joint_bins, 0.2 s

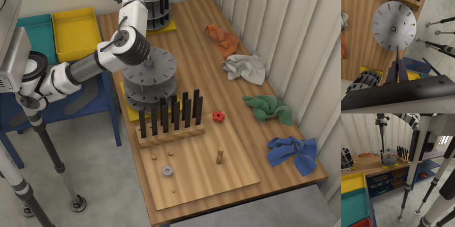R joints 9 117 -70 99 -60 103 145, 538 330 1217, 0 0 -100, -73 -68 0, 5. Torso joints 687. Base. Camera 616 -812 1987, 4 64 -77, 100 -7 0

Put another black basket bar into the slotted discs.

128 127 127 130 127 126 129 1 128 128 128 128
